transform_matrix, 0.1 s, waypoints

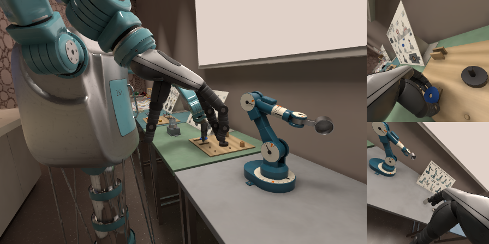R 347 -434 1163, 0 0 -100, 100 0 0, 96, tips 15 -12 123, 21 106 124, 4 106 125. L 427 367 898, 0 0 -100, -18 -98 0, 41, tips 15 -18 124, 21 -74 125, 4 -74 125. Base. Camera 359 -775 1264, -3 97 -23, 100 2 -7
right matrix: -0.001 1.000 0.000 0.347 1.000 0.001 0.000 -0.434 0.000 0.000 -1.000 1.163; gripper: 0.096; thumb: 0.015 -0.012 0.123; index: 0.021 0.106 0.124; middle: 0.004 0.106 0.125
left matrix: 0.984 -0.179 0.004 0.427 -0.179 -0.984 0.002 0.367 0.004 -0.003 -1.000 0.898; gripper: 0.041; thumb: 0.015 -0.018 0.124; index: 0.021 -0.074 0.125; middle: 0.004 -0.074 0.125
base: 0.000 0.000 0.000

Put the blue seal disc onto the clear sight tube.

right matrix: -0.001 1.000 0.000 0.346 1.000 0.001 0.000 -0.434 0.000 0.000 -1.000 1.163
left matrix: 0.982 -0.187 0.002 0.427 -0.187 -0.982 0.002 0.367 0.001 -0.003 -1.000 0.920; gripper: 0.027; thumb: 0.015 -0.022 0.123; index: 0.021 -0.072 0.124; middle: 0.004 -0.073 0.126
